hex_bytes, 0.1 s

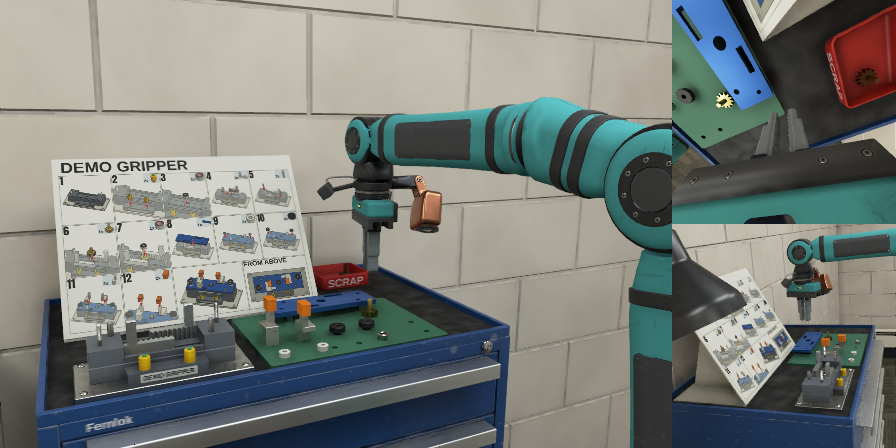R 66 256 1025, 0 100 0, -23 0 97, 13. Camera 323, 0 18 98, 100 -1 0

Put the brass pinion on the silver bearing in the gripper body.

86270B8007FC7FF774E2A
